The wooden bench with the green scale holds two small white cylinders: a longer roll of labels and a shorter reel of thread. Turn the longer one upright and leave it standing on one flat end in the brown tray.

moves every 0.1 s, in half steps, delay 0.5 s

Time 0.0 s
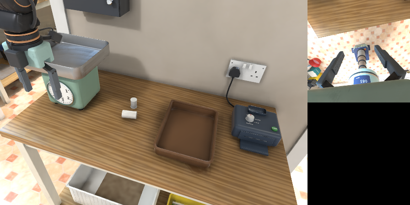C538 R430584361500600500595500468080e404458297

hold
R500502500
R500510500e500512500
R500524500e500524500
R498538499e498540499
R498550499e500550500
R498562499e503558504
R500566500e503560506
R500562500e502558505
R500556500e501554503
R500550500e500552500
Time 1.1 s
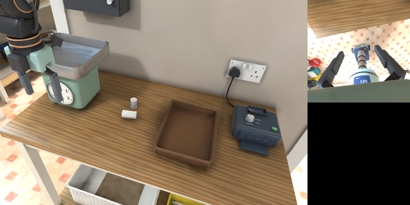C538 R430587361500600500595500468080e404461298

R501550498e500552500
R501548498e499552497
R500550500e499552497
R498552499e498554499
R500552500e500554500
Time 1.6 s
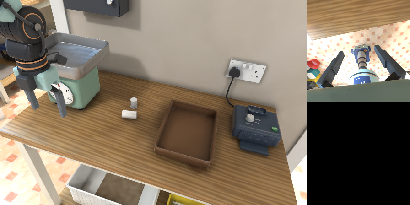C538 R430601361500600500595500468080e404475299

R500552500e500554500
R500552500e500554500
R500554500e500554500
R500554500e500554500
R498552499e500554500
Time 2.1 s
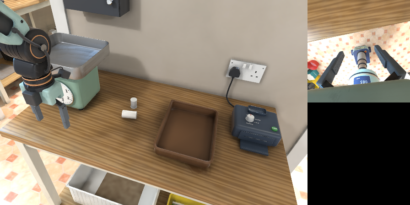C538 R430612361500600500595500468080e404486298

R501550498e499552497
R501542498e497550494
R500530500e497540494
R500516500
hold
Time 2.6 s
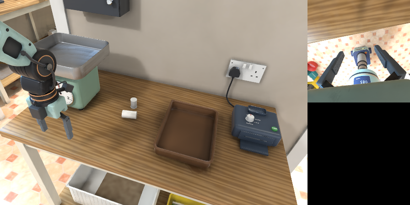C538 R430623361500600500595500468080e404496298

hold
hold
hold
R497500496
R499498497
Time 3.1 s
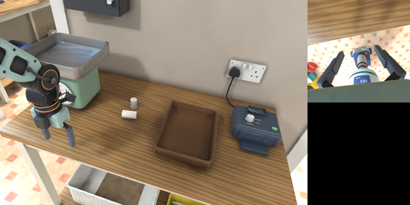C538 R430631361500600500595500468080e403505297

R517496506501508498500
R538492513502516496500
R563486521503528495500
R581482526504538493500
R595478534504542493500
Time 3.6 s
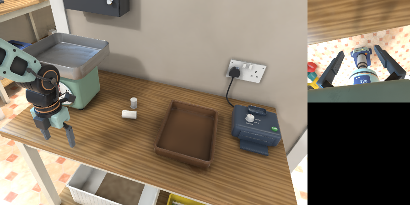C538 R430631361500600500595500468080e403505298

R597480539504544493500
R601480541504544493500
R601484543505546494500
R603488549505546494500
R603492553505544494500
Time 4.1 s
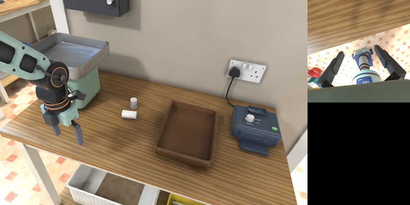C538 R441628364503600502588498453080e406507300

R597494557504544493500
R588496561505544491500
R573500567506544492500
R562502572506544492500
R545504578506544492500
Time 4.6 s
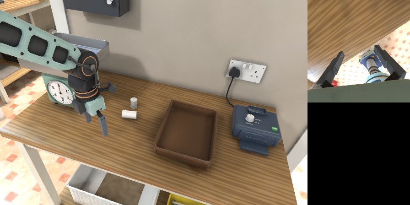C538 R459625373507600502570497429080e410513306

R531504579505544491472
R516506578506544489500
R507510578506546489500
R497520575505546491500
R491530574505544491500
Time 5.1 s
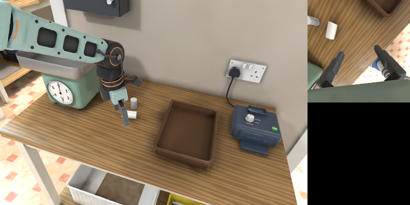C538 R477625386513599502543496410080e416526317

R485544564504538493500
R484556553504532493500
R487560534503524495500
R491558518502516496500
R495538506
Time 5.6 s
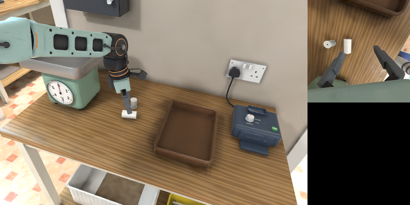C538 R480627405520598500508498400055e415547331

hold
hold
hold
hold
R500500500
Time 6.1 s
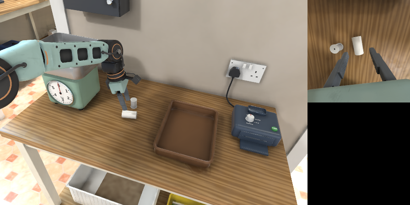C538 R478638413524597497488500401052e414561337

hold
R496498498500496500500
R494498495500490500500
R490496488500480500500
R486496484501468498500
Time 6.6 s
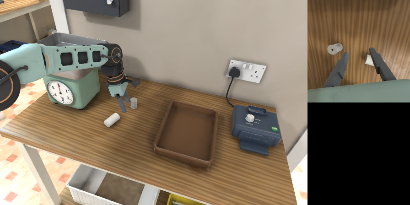C538 R477640414524597497487500401052e414561338

R482496482500460496500
R481494481500456496500
R479494480501456494500
R481496481501456494500
R479494480502456492500
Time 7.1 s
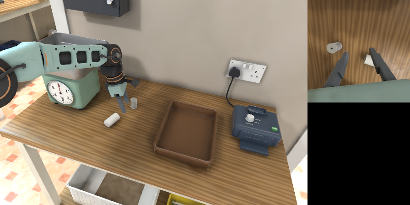C538 R477640413524597499494500400052e413556336

R478496482504458493500
R478496482505458491500
R477496484505458491500
R476496485506458489500
R475494487508458488500
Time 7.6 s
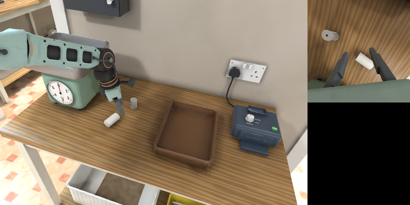C538 R473639409527596507523500403052e409544333

R473492486509458487500
R473490486512460486500
R472490488511462488500
R475494487510466489500
R480500492509470491500
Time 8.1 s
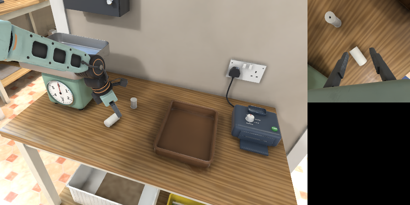C538 R469639406529594518552501414052e407533326

R488512494508476493500
R492518498505484496500
hold
hold
hold
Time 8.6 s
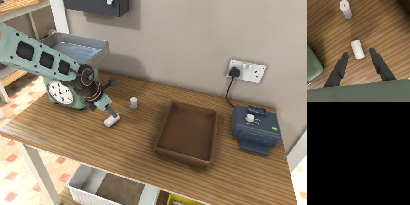C538 R463637403530589535576500435052e407523318

hold
R502518501
R504534502
R504552505
R505554507
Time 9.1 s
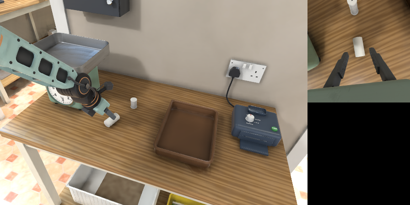C538 R462639403529587541581500442052e409523317

R503546508
R502538505
R503526504
R502516501
R502508501
hold
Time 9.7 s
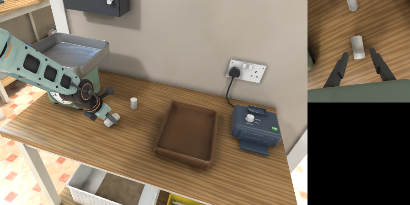C538 R462648404529587540581500442052e411529322

hold
R500498500500500500460
R500498500500500500460
R500498500500500500460
R500500500500500500460
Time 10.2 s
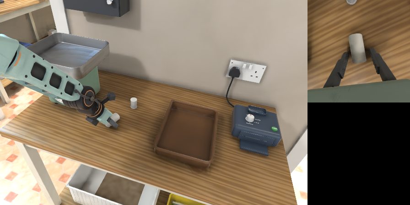C538 R463652404529587540581500442052e412531323

R501500498500500500469
hold
hold
hold
R506480497498498499500
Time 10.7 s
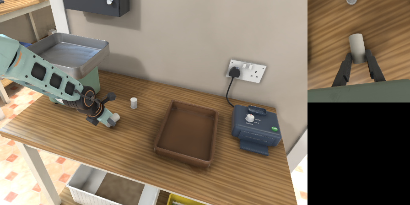C538 R463652404529587540581500442031e412531323

R514460494493494496500
R529444488483486494500
R540442483473478491500
R547452479466472491500
R547458479464470491500
R547464479464470491500
R547468479465470489500
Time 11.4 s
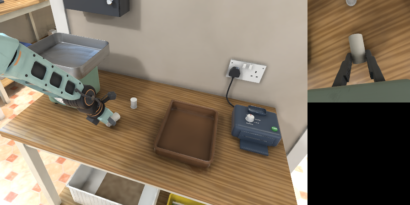C538 R464649404529587539582498443031e412529321

R554472478463470488500
R558474478463470488500
R563476479463470488500
R566478478465470489500
R569480475465470489500
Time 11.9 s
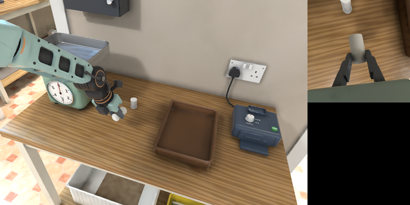C538 R474639400529593524591481464031e417529319

R568480477465470489500
R569484475463470488500
R571486476463472488500
R571490476463470488500
R571490476463470488500
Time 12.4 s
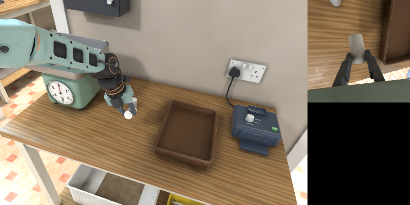C538 R485635396534594508594467489031e421533320

R570490473463470488500
R570492473465470489500
R571494476465470489500
R573496477465470489500
R572498479463470488500
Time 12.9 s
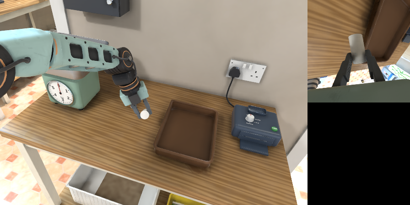C538 R500631391541591492590461519031e426542323

R569500479463470488500
R566502480463470488500
R563504483465470489500
R560506484465470489500
R555508486466470487500
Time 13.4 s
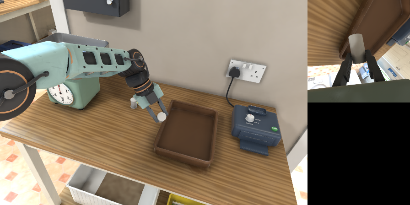C538 R515630387552583480579462548031e431552326

R552508486464470486500
R549510487463470488500
R546512490463470488500
R542514493465470489500
R538522492470472489500
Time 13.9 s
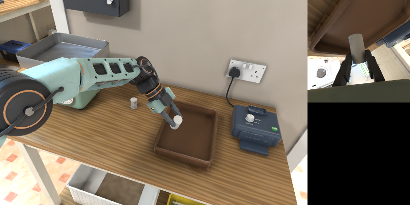C538 R530631383564572472563472573031e434563328

R533526492473476491500
R526530493480484494500
R519528494488490496500
R508520497
hold
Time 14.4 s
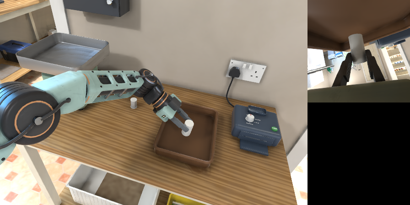C538 R541634380577556471541491591031e435571329

R500502500
R500498500
hold
hold
hold
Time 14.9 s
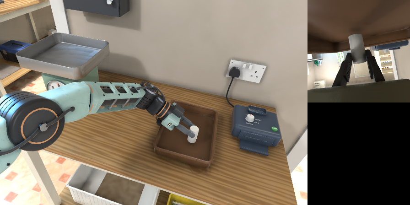C538 R545639379582550473532500595031e436576330

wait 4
R498504499
R498508499
R498510499
R500508500
R500506500
R500506500
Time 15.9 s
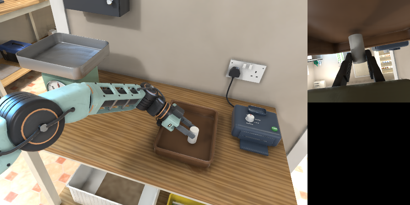C538 R545639379582550473532500595031e436576330

R498506499
R498506499
R498508499
R500510500
R500512500
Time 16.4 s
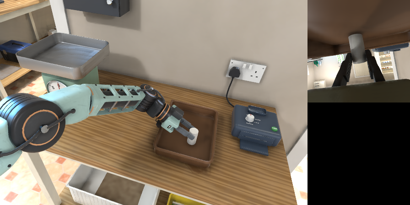C538 R545641379582550473532500595031e436577330

R500498500
hold
hold
hold
hold
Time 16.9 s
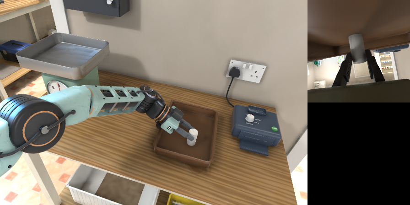C538 R545642379582550473532499595031e436578330

hold
R500500500500500500525
hold
hold
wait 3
R493488501
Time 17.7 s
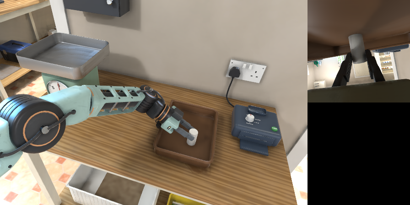C538 R545642380582550473532499595031e436578330

R483472502
R470442509500500500524
R458410512
R454394515
R457396514
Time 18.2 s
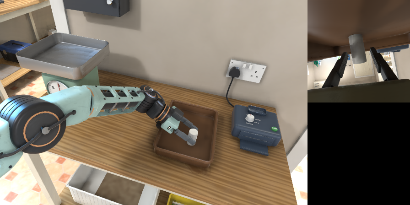C538 R545642380582550473532500595056e436578330

R468420510
R481456506
R492482503
hold
hold
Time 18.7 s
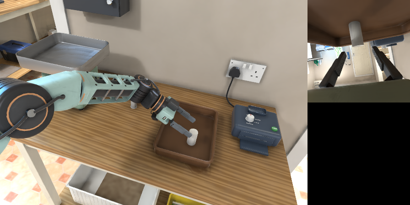C538 R539630381582550473531499595078e431566331

hold
hold
hold
hold
hold
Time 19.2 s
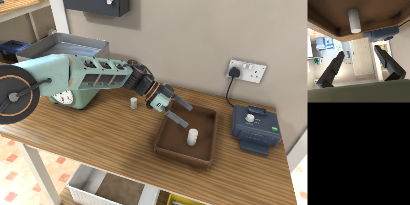C538 R535620383582550473532500595080e428558330

hold
hold
hold
hold
hold
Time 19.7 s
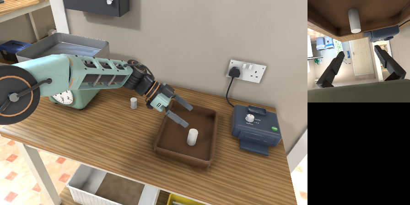C538 R535620383582550473532500595080e428559330

hold
hold
hold
hold
hold
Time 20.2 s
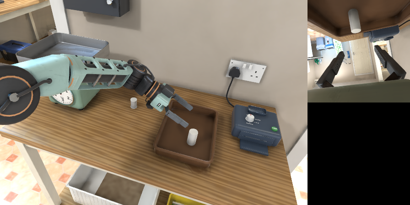C538 R535620383582550473532500595080e428559330

done
